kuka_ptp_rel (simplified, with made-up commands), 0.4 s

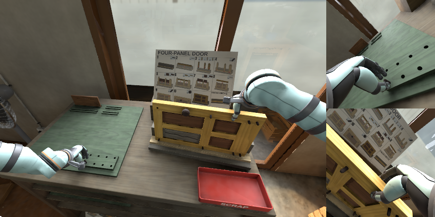R joints 71 46 -50 97 82 -104 91, 567 -130 1094, 0 0 -100, 100 0 0, 17, tips 14 22 105, 20 52 105, 6 52 105. L joints 70 98 -118 123 13 -49 137, 360 453 891, 9 1 -100, -92 -39 -8, 15, tips 13 -25 104, 20 -51 105, 6 -53 106. Torso joints 316. Base. Head 14 36. Camera 108 23 1458, 75 20 -63, 25 -97 -1

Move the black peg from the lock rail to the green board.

R: PTP_REL {A1 0.00, A2 -0.08, A3 0.00, A4 -0.18, A5 -0.05, A6 0.08, A7 -0.14}
R: GRIP(1.8)
L: PTP_REL {A1 3.71, A2 4.47, A3 2.13, A4 6.81, A5 5.03, A6 -4.32, A7 -5.67}
L: GRIP(23.7)
L: SET_thumb({thumb_x 0.0, thumb_y -1.4, thumb_z -0.1})
